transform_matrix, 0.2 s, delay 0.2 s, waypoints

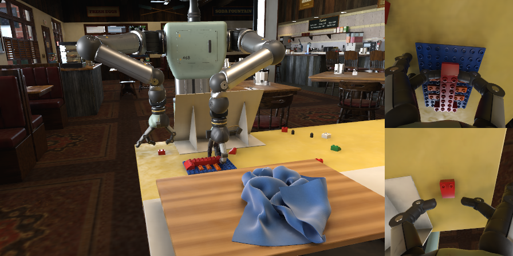R 317 -208 41, 0 0 -100, 3 -100 0, 45, tips 0 -32 129, 23 102 129, 0 30 131, -23 101 131. L 511 25 19, -1 1 -100, 100 8 0, 26, tips 0 24 128, 23 -78 145, 0 -20 130, -23 -78 145. Base. Camera 1564 -204 450, -96 11 -26, 12 99 -3
right matrix: 0.999 0.035 -0.005 0.317 0.035 -0.999 0.000 -0.208 -0.005 0.000 -1.000 0.041; gripper: 0.045; thumb: 0.000 -0.032 0.129; index: 0.023 0.102 0.129; middle: 0.000 0.030 0.131; ring: -0.023 0.101 0.131
left matrix: -0.084 0.996 -0.006 0.511 0.996 0.084 0.013 0.025 0.013 -0.005 -1.000 0.019; gripper: 0.026; thumb: 0.000 0.024 0.128; index: 0.023 -0.078 0.145; middle: 0.000 -0.020 0.130; ring: -0.023 -0.078 0.145
base: 0.000 0.000 0.000

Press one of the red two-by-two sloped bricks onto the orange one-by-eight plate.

right matrix: 0.999 0.035 -0.005 0.317 0.035 -0.999 -0.002 -0.208 -0.005 0.002 -1.000 0.041; thumb: 0.000 -0.032 0.130; middle: 0.000 0.031 0.131; ring: -0.023 0.103 0.129
left matrix: -0.090 0.996 -0.004 0.510 0.996 0.090 0.016 0.023 0.016 -0.002 -1.000 0.017; gripper: 0.012; thumb: 0.000 0.015 0.124; middle: 0.000 -0.005 0.123
